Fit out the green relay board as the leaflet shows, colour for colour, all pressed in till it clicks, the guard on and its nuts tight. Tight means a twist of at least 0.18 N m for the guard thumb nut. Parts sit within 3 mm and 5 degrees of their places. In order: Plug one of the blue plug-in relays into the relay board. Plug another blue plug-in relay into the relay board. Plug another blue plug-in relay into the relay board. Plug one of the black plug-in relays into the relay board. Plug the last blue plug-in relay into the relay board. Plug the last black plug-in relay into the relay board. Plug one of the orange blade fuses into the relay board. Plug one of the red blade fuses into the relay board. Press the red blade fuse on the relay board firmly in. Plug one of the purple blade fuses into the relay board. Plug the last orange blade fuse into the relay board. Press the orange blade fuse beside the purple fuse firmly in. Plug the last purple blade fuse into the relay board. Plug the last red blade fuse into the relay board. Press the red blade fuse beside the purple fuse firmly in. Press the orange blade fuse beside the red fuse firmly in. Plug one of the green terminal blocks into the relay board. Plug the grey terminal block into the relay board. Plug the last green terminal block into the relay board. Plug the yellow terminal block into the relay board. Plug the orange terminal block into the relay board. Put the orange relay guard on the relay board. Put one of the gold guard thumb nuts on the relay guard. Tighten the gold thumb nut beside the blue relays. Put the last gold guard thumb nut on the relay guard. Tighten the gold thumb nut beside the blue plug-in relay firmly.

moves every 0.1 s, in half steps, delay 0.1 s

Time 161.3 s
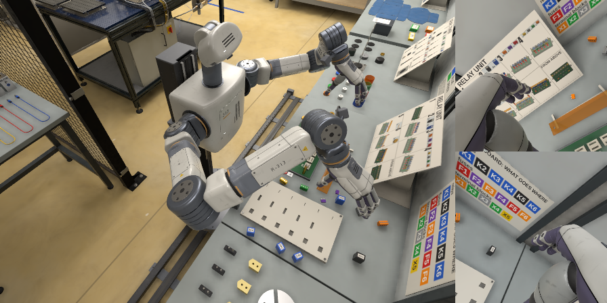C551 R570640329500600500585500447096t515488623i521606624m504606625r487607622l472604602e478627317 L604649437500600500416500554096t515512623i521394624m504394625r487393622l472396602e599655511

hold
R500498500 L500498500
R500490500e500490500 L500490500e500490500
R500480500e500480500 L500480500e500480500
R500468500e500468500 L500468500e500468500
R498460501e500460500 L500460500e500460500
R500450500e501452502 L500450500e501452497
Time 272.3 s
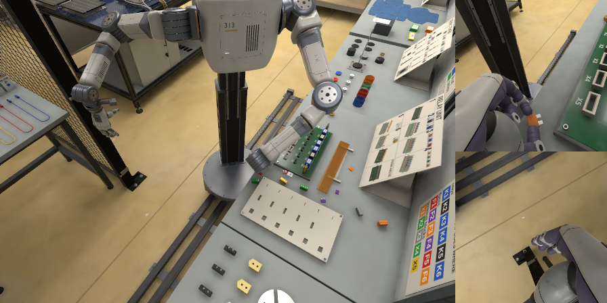C551 R364702462513571569488570430096t515488623i521606624m504606625r487607622l472604602e381617516 L541722419543589513528500404007t518469606i518439608m507456568r490459561l479460554e582638421

hold
hold
L500492500500496500500t500497498i500504498m500500499r500499499
L503480498498488501500m500500498l500500499
L510462497499468503500t500496498m500500497r499499498
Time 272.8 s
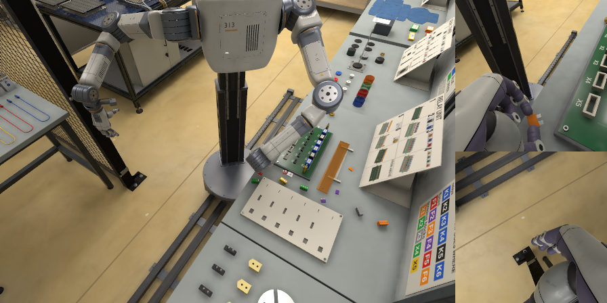C551 R364702462513571569488570430096t515488623i521606624m504606625r487607622l472604602e381617516 L541721418543589514530500404006t518469607i518439607m507456568r490459560l479460554e582638421

L516450496498448505500l500499498
L525456495497430506500i501505498r500499498
L528472493494418510500t500495497i501506498m500500498r500499498e614484549
L532488496492412511500t500494496i501507497l500500499e617488565
L532494496488412511500t500493496i501508496m500499498e615488578
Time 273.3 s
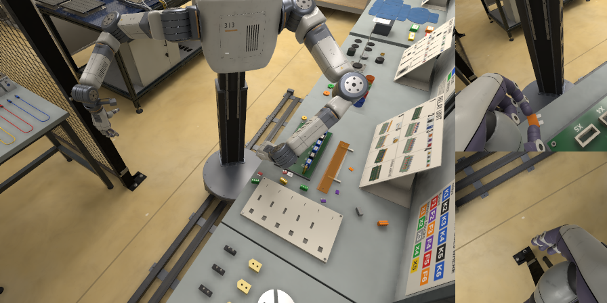C551 R364702461513571569488570430096t515488623i521606624m504606625r487607622l472604602e381617516 L545712418527592529573500432006t518469607i518439608m507456564r490457557l478459552e602634427

L531498499484416509500t500492496i502509496r500500499l500500499
L532500500482420508500i502510495
L531500501478424505500t500491495
L529502502475428505500
L529502502470432500500e564472586
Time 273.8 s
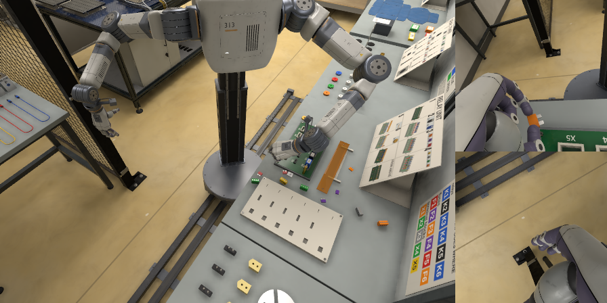C551 R364702462513571569488570430096t515488623i521606624m504606625r487607622l472604602e381617516 L552712417501597524600500495007t518469607i518439608m507455563r490457556l478459551e627631448

L527502503470436496500e554468575
L523498503472444495500
L516498505474454494500e526498563
L515500506476458493500t500494496i501508496r500499499e516524574
L514500504475460489500t500493496e506546584
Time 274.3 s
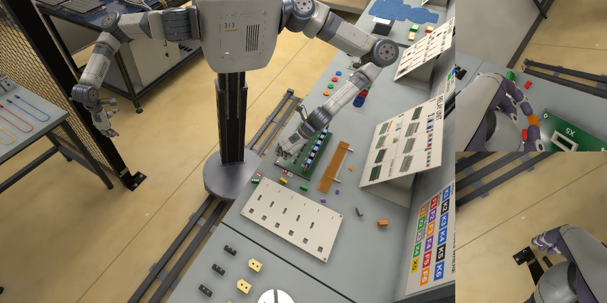C551 R364702462513571569488570430096t515488623i521606624m504606625r487607622l472604602e381617516 L557712417499600500591501542007t517469607i518439608m507455563r490457556l478459551e639625466

L517500502473460485500t500494497i501507497e497552582
L521502500472460479500t501493496i502508496e490552572
L520504498470460475500t501492495i502509495
L520504498467460470500i502510495
L520504498464460465500
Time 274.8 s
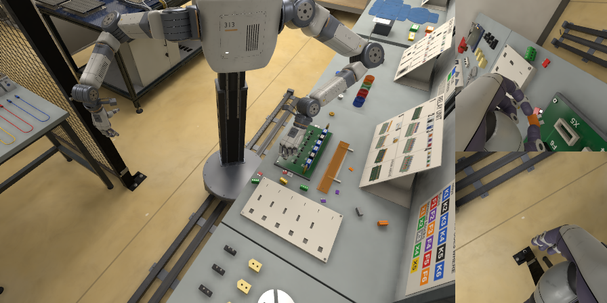C551 R364702462513571569488570430096t515488623i521606624m504606625r487607622l472604602e381617516 L562712417517596480573502569006t518469607i519439608m507455563r490457556l478459551e638637484

L520504498465464462500
L520504498468468458500
L519506496469472453500
L519508496470474450500
L518508499474480450500e446558498
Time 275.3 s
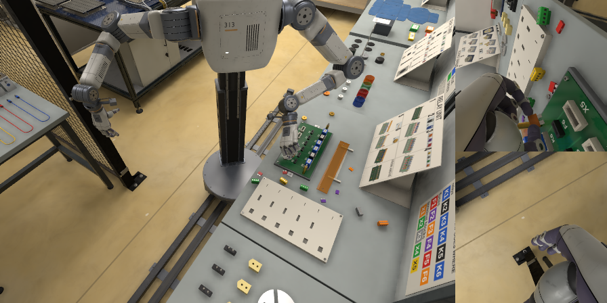C551 R364702462513571569488570430096t515488623i521606624m504606625r487607622l472604602e381617516 L568712416553577465552503585006t518469607i519439608m507455563r490457556l478459551e628653492

L516510500478484453500
L512516500483490461500
L507524501488494475500t499493496i501509495
L504524500493496488500t499495497i501507496
L502520499497498495500t499497498i501505497
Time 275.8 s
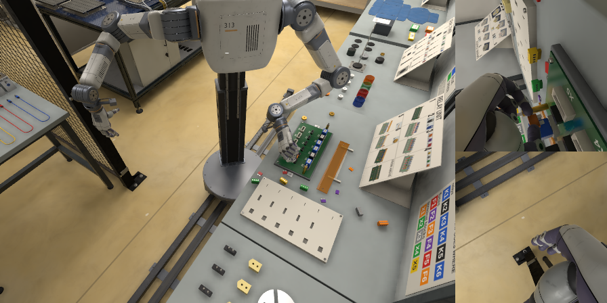C551 R364702461513571569488570430096t515488623i521606624m504606625r487607622l472604602e381617516 L572715416577551461544502590006t518469607i518439608m507455563r490457556l478459551e617664492

L500512500r500501501
Lm500501501l501500501
hold
hold
L498500501500504500500
L499500503502508499500
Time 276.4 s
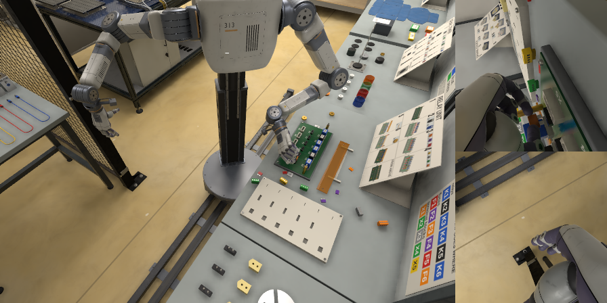C551 R364702462513571569488570430096t515488623i521606624m504606625r487607622l472604602e381617516 L572717416578549461543502590006t518469607i519439608m507456564r490458557l478459552e615665492

L499502503502510499500
L499502503500508500500
L498502501500504500500
hold
hold
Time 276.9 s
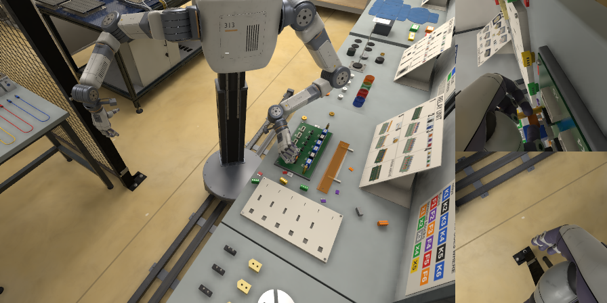C551 R364702462513571569488570430096t515488623i521606624m504606625r487607622l472604602e381617516 L572717416576549457549502587006t518469607i519439608m507456564r490458557l478459552e617663492

hold
L500502500
L500504500
L500508500
L500508500
hold
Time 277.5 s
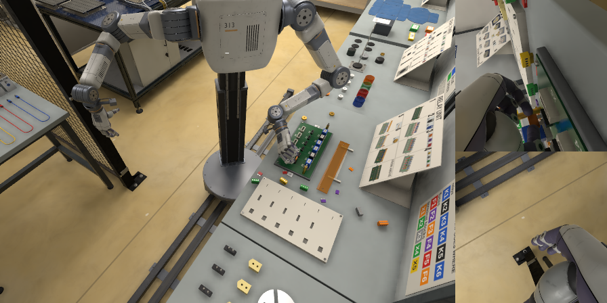C551 R364702462513571569488570430096t515488623i521606624m504606625r487607622l472604602e381617516 L572718416576549457549501587006t517469607i519439608m507456564r490458557l478459552e617664492

hold
Lt501496498i501507497
Lt501495497i501508496m500499499l500500499
Lt501494497r500499499
L500504500t502489494i502513493m499500500r499500500
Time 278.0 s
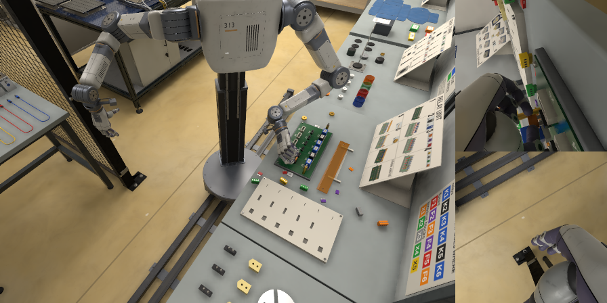C551 R364702462513571569488570430096t515488623i521606624m504606625r487607622l472604602e381617516 L572718416576549457549501587006t517469607i519439608m507455564r490458557l478459552e617664492

L500506500t503482490i504518489m500500501l500500501
L500510500t503481489i504519488
L500516500i504520488m500500499r500499499l501500500
L501518502l500500499
L503516501
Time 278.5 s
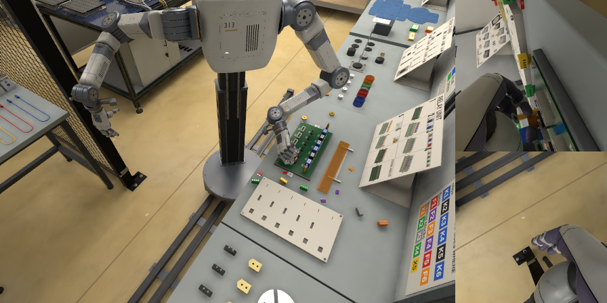C551 R364702462513571569488570430096t515488623i521606624m504606625r487607622l472604602e381617516 L571719416576549457549502587006t516468607i518439608m507455564r489457557l478459552e616664492

L503512501
L503512501
L503508501
L503502501
L503500501
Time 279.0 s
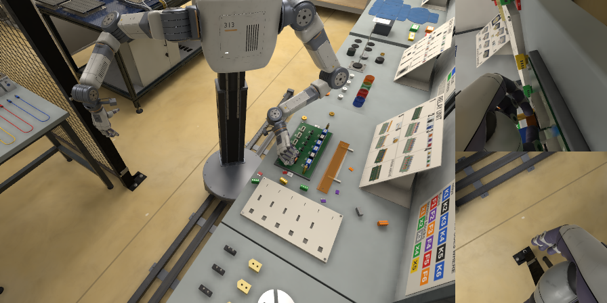C551 R364702462513571569488570430096t515488623i521606624m504606625r487607622l472604602e381617516 L571720416576549457549502587006t516469607i519440608m506455563r490457556l478459551e616664492

hold
hold
Lt503485492i502514492
Lt501495498i501505498
Lt500501500i500499500
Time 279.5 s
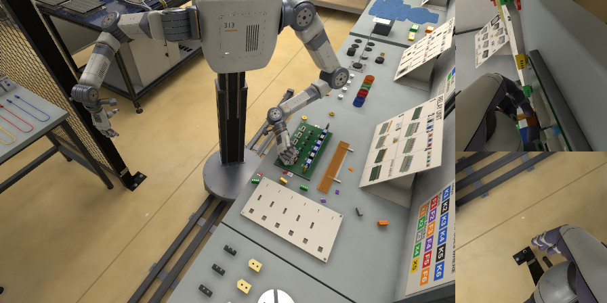C551 R364702461513571569488570430096t515488623i521606624m504606625r487607622l472604602e381617516 L572720416576549457549501587005t517468607i519441608m506455563r490457556l478459551e616664492

Lt500504501i500496500
Lt499506501i499494500
Lt500506500i499492500m500501505r500502503l501501504
L500500500t500503499i498493500m500501506r500501503l501501503
Lt501500499i499498500m500500506r500502506l501502506
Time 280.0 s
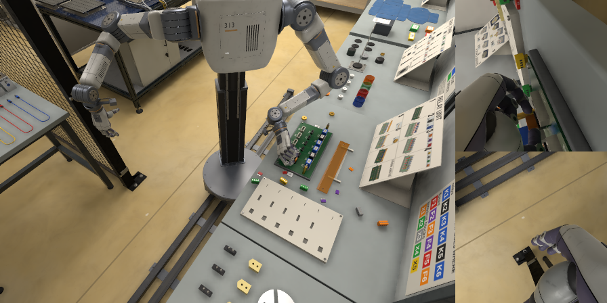C551 R364702462513571569488570430096t515488623i521606624m504606625r487607622l472604602e381617516 L572720416576549457549501587013t517474608i519435608m506456564r490457557l478459552e616664492

Lt500499499m500500506r500501504l500500503
L502496499m500500505l500500503
L503492498t500499500i500501500m500500504r500500502
L507484496502498499500m500500502r500500502l501500502
L507478496r500500502
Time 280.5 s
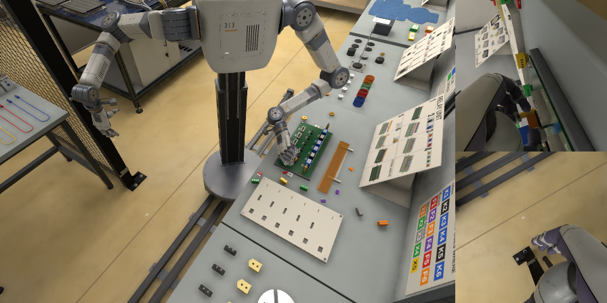C551 R364702462513571569488570430096t515488623i521606624m504606625r487607622l472604602e381617516 L572720416576549457549501587014t517473606i518433608m506456573r490459563l478460557e616664492

L507480496502496499500r500500502
L505486497l500501501e507494492
hold
L502498499r500501501
hold
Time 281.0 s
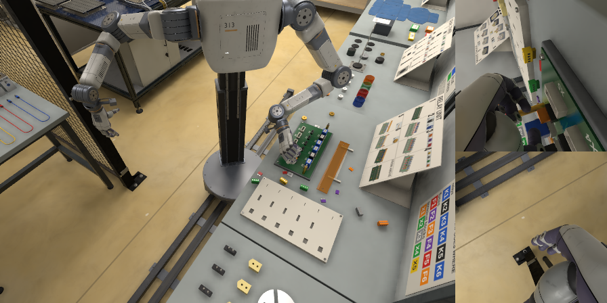C551 R364702462513571569488570430096t515488623i521606624m504606625r487607622l472604602e381617516 L573716415577549459547500588013t517473607i517433608m506456574r490459565l478461559e618663491

L500498500
hold
L500496500t500502500i500499500
L500490500
L497488499501498502500
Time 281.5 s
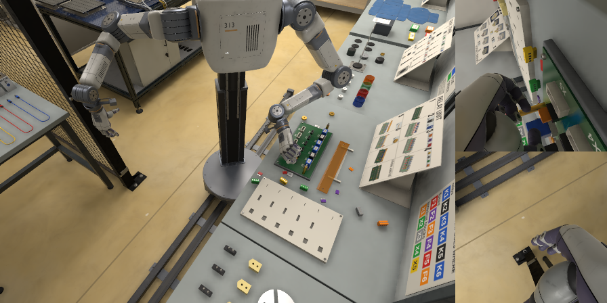C551 R364702462513571569488570430096t515488623i521606624m504606625r487607622l472604602e381617516 L574715415577549459547500588014t517474607i517433608m506456574r490460566l478461560e618663491

L494490497503494505500
L484496493506486515500
L473496488512476525500
L462496485514466538500
L455494481514460545500
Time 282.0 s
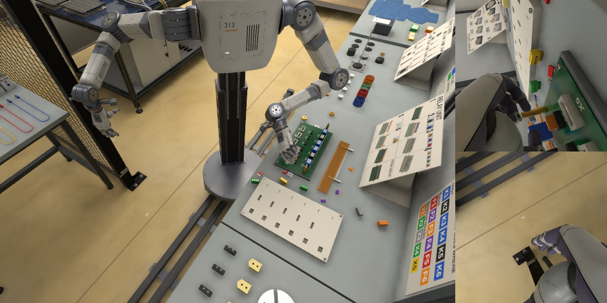C551 R364702462513571569488570430096t515488623i521606624m504606625r487607622l472604602e381617516 L570714414574561471536500593015t517474607i517432608m506456574r490460566l478461560e615665490

L453494481512456550500
L452494479510454554500
L453494481505452554500e446528489
L455494481500452553500
L456496483495454553500
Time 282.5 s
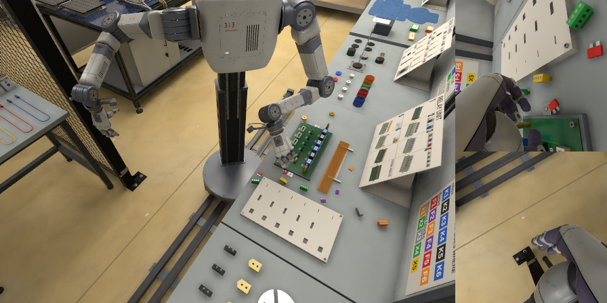C551 R364702462513571569488570430096t515488623i521606624m504606625r487607622l472604602e381617516 L557714411545589501498500600015t517474607i517432608m506456574r490460566l478461560e602673487

L455498484491454553500
L455498486486454553500
L455498486483452551500
L456500488477452549500e452516538
L455502489473454547500
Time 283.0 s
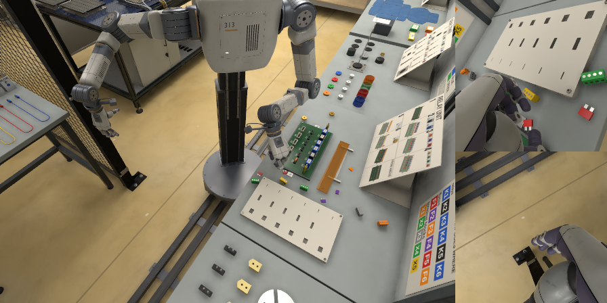C551 R364702462513571569488570430096t515488623i521606624m504606625r487607622l472604602e381617516 L544713407501600500458500591015t517474607i517432608m506456574r490460566l478461560e589678491

L455508493472456543500
L456516495470456540500
L461530496473462533500e461504545
L470544496477472524500e485500522
L483546498485484515500e503500505
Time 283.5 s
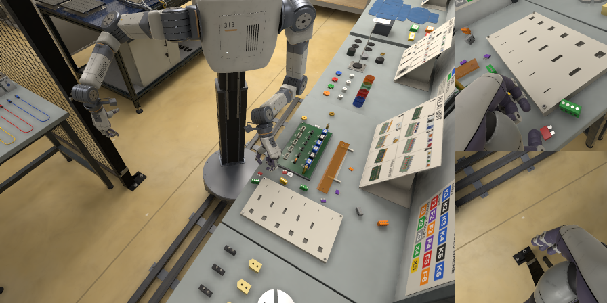C551 R364702462513571569488570430096t515488623i521606624m504606625r487607622l472604602e381617516 L533717404472592472429500571015t517474607i517432608m506456574r490460566l478461560e577681503

L493534499492492507500e504500500
L497518499
hold
hold
hold
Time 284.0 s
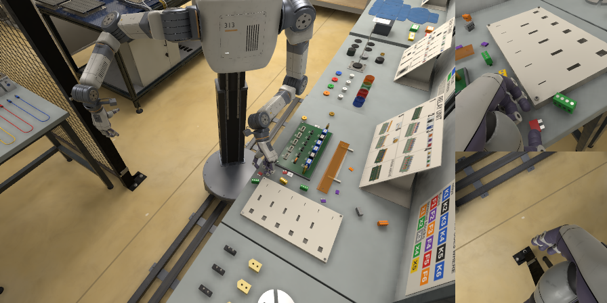C551 R364702462513571569488570430096t515488623i521606624m504606625r487607622l472604602e381617516 L531723404470589466425500567015t517474607i517432608m506456574r490460566l478461560e577681503

hold
L502504499
L502510499
L500518500
L500524500
L500524500
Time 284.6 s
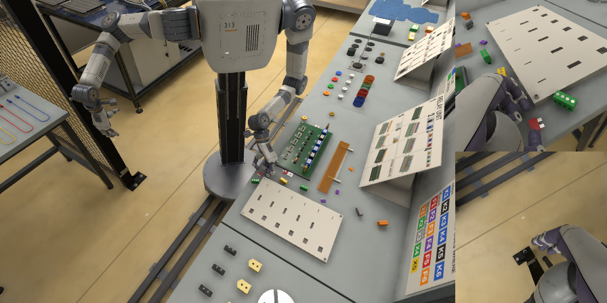C551 R364702462513571569488570430096t515488623i521606624m504606625r487607622l472604602e381617516 L531726403470589466426500567015t517474607i517432608m506456574r490460566l478461560e577681503

L502516499
L500508500
hold
hold
Lt500490500i500505500
hold
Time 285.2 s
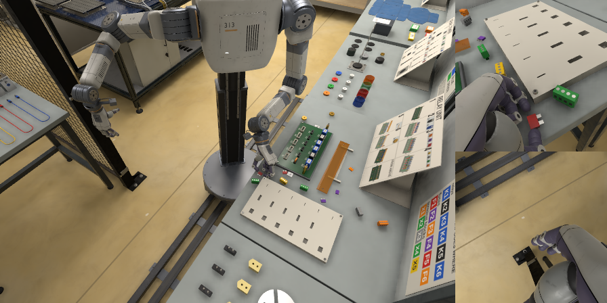C551 R364702462513571569488570430096t515488623i521606624m504606625r487607622l472604602e381617516 L531728403470589466425500567015t517474606i518432608m506456574r490460566l478461560e577681503

Lt500494500i501505500
Lt500501500i501505500
L500500500t499504499i500502499
L500498500t499501498i500504497m500500497r500500497l501499498
L500496500i500502498
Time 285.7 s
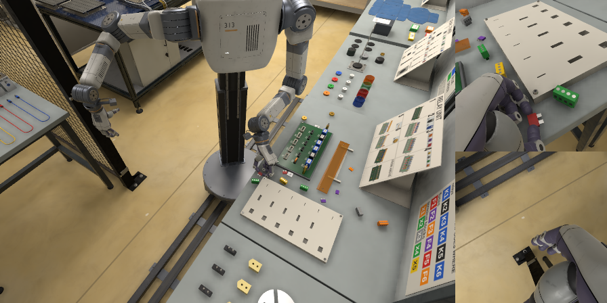C551 R364702462513571569488570430096t515488623i521606624m504606625r487607622l472604602e381617516 L531728403470589466425500567007t518470606i518438608m506456574r490460566l478461559e577681503

L500494500t501497499i501504499m500500497r500500497l501500497
L500492500t500499500i500502500m500500497r500500497l500500498
L500490500m500500497l500500498
L499488498m500500497r500499498l500499498
L499484498t500499499i501503499m500500499
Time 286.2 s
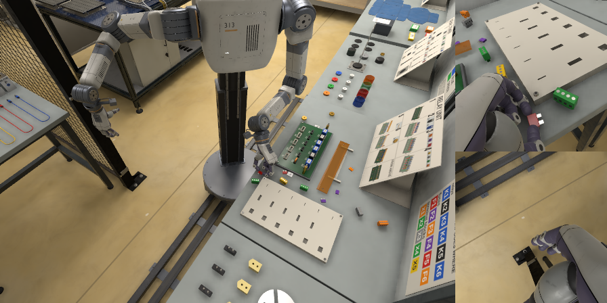C551 R364702462513571569488570430096t515488623i521606624m504606625r487607622l472604602e381617516 L531727403470589466425500567006t518469606i518439608m506456569r490460561l479460556e577681504

L500482500
L500482500
L500486500
L500490500
L500494500
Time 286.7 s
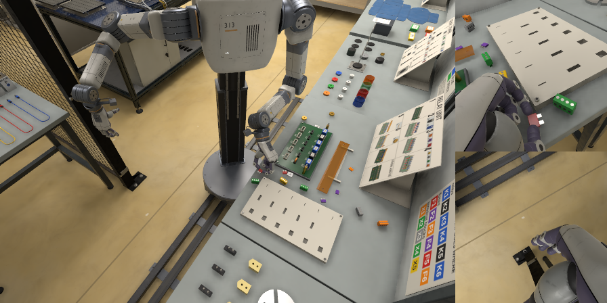C551 R364702462513571569488570430096t515488623i521606624m504606625r487607622l472604602e381617516 L531723403470589466425500567006t518469606i519439608m506456568r490459560l479460555e577681504

hold
hold
hold
L504490503502502499500t500497499i500504498r500499499
L509478509504506495500m500500498l500500499
L528460521513514486500r500499498e538492495
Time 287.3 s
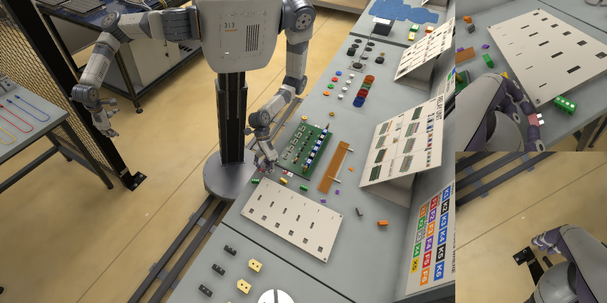C551 R364702462513571569488570430096t515488623i521606624m504606625r487607622l472604602e381617516 L531721404470590467426500567006t518469606i518439608m506456568r490459560l479460554e577681504

L547452535520524478500i501505498m500499498l500499498e561488491
L567460550527534467500t500496498m500499498r500499498e580480492
L577478560529542458500i501506498e589472496
L583490566528546452500t500494497m500500498r500499498l500500499e594464500
L585498570526548449500t500493496i501507496e595458506
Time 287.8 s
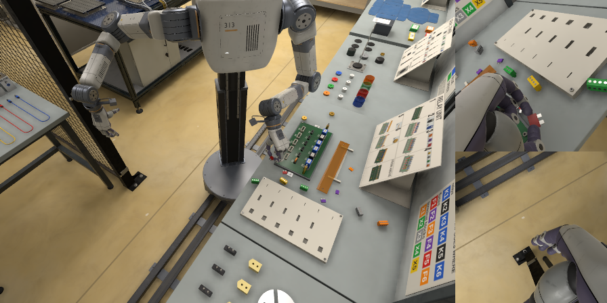C551 R364702462513571569488570430096t515488623i521606624m504606625r487607622l472604602e381617516 L546713415489599490446502584007t518469607i518439608m506455565r490458557l478459552e592677503

L584502572523546446500i501508496l500500499e589452512
L582502573517546445500t500492495i502509495m500500499e586444519
L583504575513548445500t500494497i501507497
L583504575510548444500t500497498i501505498
L582504578505548442500m500500501
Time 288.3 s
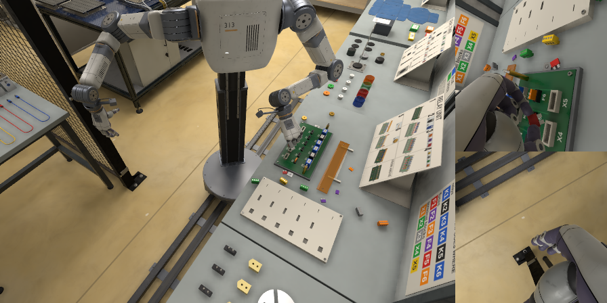C551 R364702462513571569488570430096t515488623i521606624m504606625r487607622l472604602e381617516 L569713434534594501486504599006t518469607i518439608m506455563r490457556l478459551e614664507

L581504579498546444500
L584506581494548444500r499500501l501500501
L586508580492548445500
L580508574488544450500e548422517
L571508566486540455500
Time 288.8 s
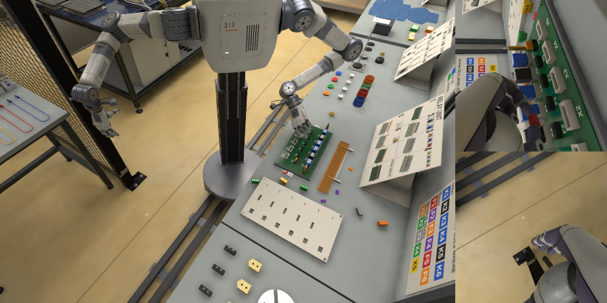C551 R364702462513571569488570430096t515488623i521606624m504606625r487607622l472604602e381617516 L591713453570568477528504596006t518469607i518439608m506455564r490457557l478459552e631644516

L551514547489530467500
L532518528492518482500t499495497i501506497r500500499l500500499
L516520512495508491500t499497498i500505498
L506514503i501505498
L500508500l501500500
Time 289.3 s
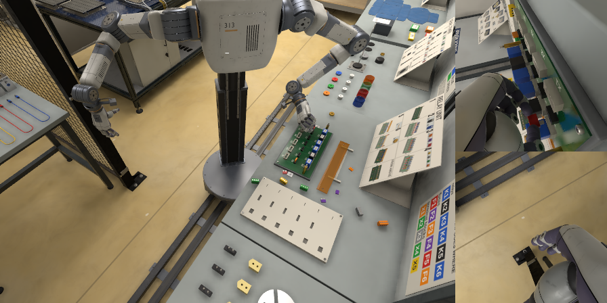C551 R364702462513571569488570430096t515488623i521606624m504606625r487607622l472604602e381617516 L601716461576550458547504588006t517469607i518439608m506455564r490457556l478459551e635635518

Lr500500501
hold
hold
L497502499
L496504497499498498500
hold
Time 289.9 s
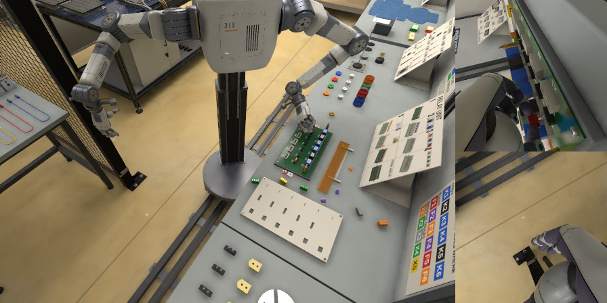C551 R364702462513571569488570430096t515488623i521606624m504606625r487607622l472604602e381617516 L600717460576550458546504589006t517469607i518439608m506455564r490457557l479459552e635636518

hold
hold
L500502500
L498504501
L498506501
L501508502
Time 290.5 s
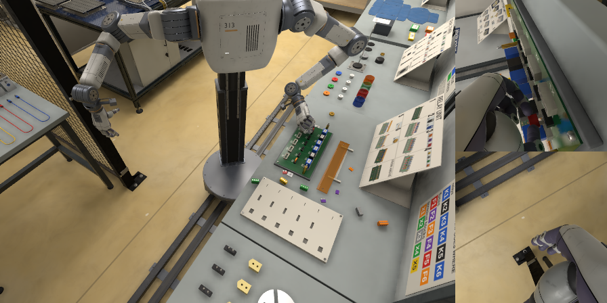C551 R364702462513571569488570430096t515488623i521606624m504606625r487607622l472604602e381617516 L600718460577549459546504589006t517469607i518439608m506455564r490457557l479459552e634638518

hold
hold
Lt501497498
Lt501496498i501506497r500500499
Lt501497498i501505497
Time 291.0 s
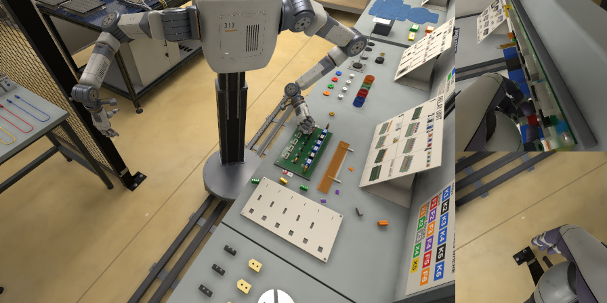C551 R364702462513571569488570430096t515488623i521606624m504606625r487607622l472604602e381617516 L600718460577549459546504589006t517468607i518439608m506455564r490457557l479459552e634638518

Lt501493496i501508495r500500501l500500501
L500502500t501488494i502513493
L499506498t502487493i503514492r500500499l500500499
L499510498t501490495i502511494m500500499r500499498
L500514500t502488494i501513493
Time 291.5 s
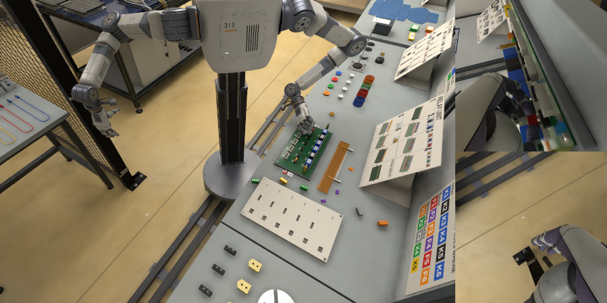C551 R364702462513571569488570430096t515488623i521606624m504606625r487607622l472604602e381617516 L600719460577549459546504589006t517468607i521440608m506455564r490458557l478459552e634638518

L500516500t503486492i500514491
L500514500t504484491i503516490
Lt505482489i503518489
L501510502t504481489i502518489
L502508499t505481488
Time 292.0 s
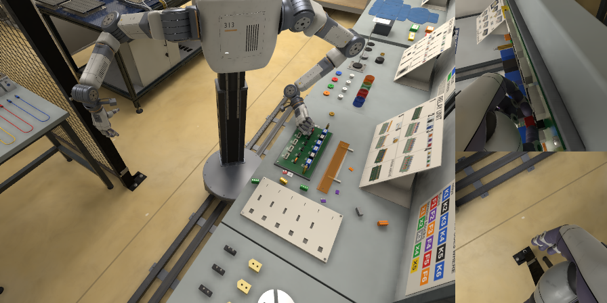C551 R364702462513571569488570430096t515488623i521606624m504606625r487607622l472604602e381617516 L600721460577549458546504589006t515469607i518439608m506455563r490457556l478459551e633640518

L502506499
L503502498
L503500498
hold
L502500499
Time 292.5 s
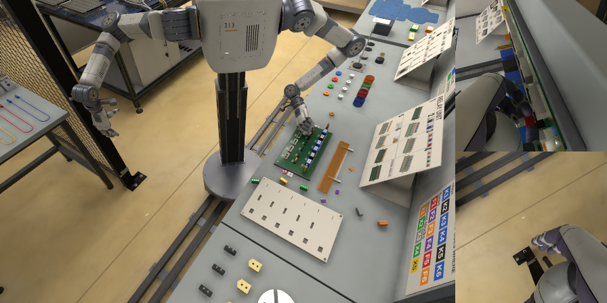C551 R364702462513571569488570430096t515488623i521606624m504606625r487607622l472604602e381617516 L600721460576550459546504589006t516469607i518439608m506455563r490457556l478459551e633640518

hold
hold
L502500499
Lt504485492i503514492
Lt501495498i501505498
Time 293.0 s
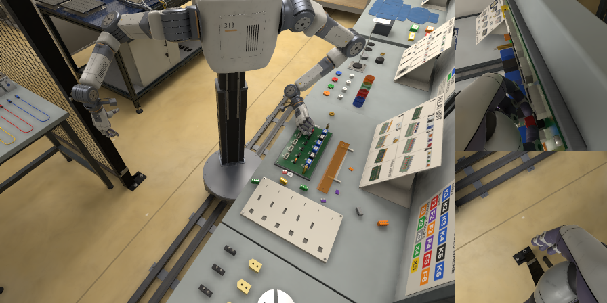C551 R364702462513571569488570430096t515488623i521606624m504606625r487607622l472604602e381617516 L600720460576549459546504589006t516468607i519439608m506455563r490457556l478459551e633640518

Lt499501500i498499500
Lt498504501i496496500
Lt499506501i498494500
hold
Lt501502499i500497500m500501502r500501502l500501501
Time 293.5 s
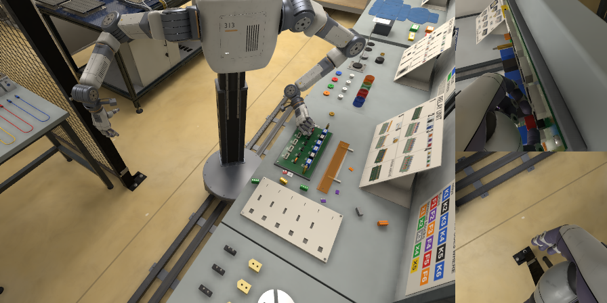C551 R364702461513571569488570430096t515488623i521606624m504606625r487607622l472604602e381617516 L600721460576549459546504589013t516473608i518435608m506455563r490457556l478459551e633640518

Lt501499499m500501506r500502503l500501503
Lt501499499m500502507r500503504l501502504
L502496499502500499500i500500499m500500506r500501506l501501505
L503490498502498499500m500500505r500500504l501501503
L505482497503494498500m500499504r500500502
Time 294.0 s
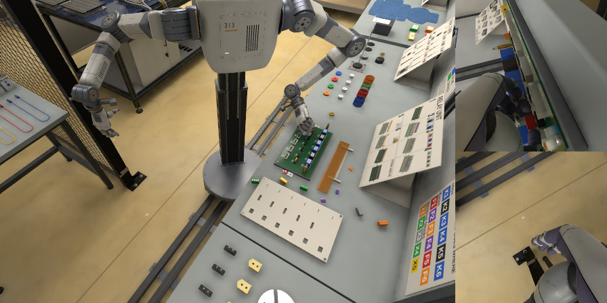C551 R364702462513571569488570430096t515488623i521606624m504606625r487607622l472604602e381617516 L600720460577549459546503589013t517473607i518433608m506457571r490459562l479461556e633639518

L508476498504492500500r500500502l500500502
L508478498504492500500r500500502
L505484497r500500502
L503492498501498497500r500500502l500500502
hold
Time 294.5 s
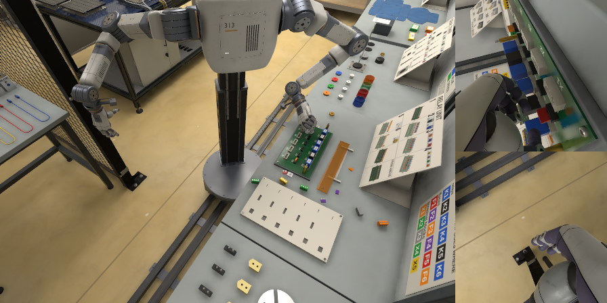C551 R364702462513571569488570430096t515488623i521606624m504606625r487607622l472604602e381617516 L602715460579550464541500591013t517473607i518433607m506456574r490459565l478461558e635637518

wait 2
L498502501t501495500i500505501
L498502501501498502500
Li500505500
L497500499t500498500i501506500
Li501506500
